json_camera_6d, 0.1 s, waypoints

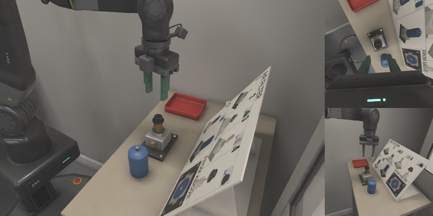R -16 -44 647, -1 81 59, 74 40 -54, 46. Camera 1443, 0 -80 -60
{"arm": {"position": [-0.016, -0.044, 0.647], "rotation": [0.670, -0.433, 0.602, 0.742, 0.402, -0.537], "gripper": 0.046}}

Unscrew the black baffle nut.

{"arm": {"position": [-0.012, -0.007, 0.685], "rotation": [0.899, -0.257, 0.355, 0.438, 0.540, -0.718], "gripper": 0.046}}
